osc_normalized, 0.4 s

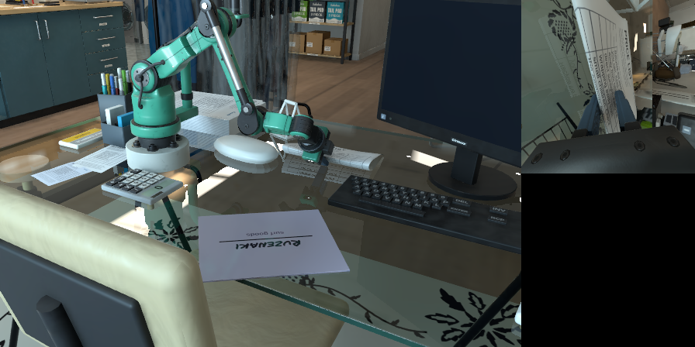R 347 177 23, 1 79 -61, 0 61 79, 19. Camera 685 -736 412, -44 80 -41, 87 49 1

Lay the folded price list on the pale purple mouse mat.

[0.000, 0.000, 0.000, 0.000, 0.000, 0.000, 0.75]
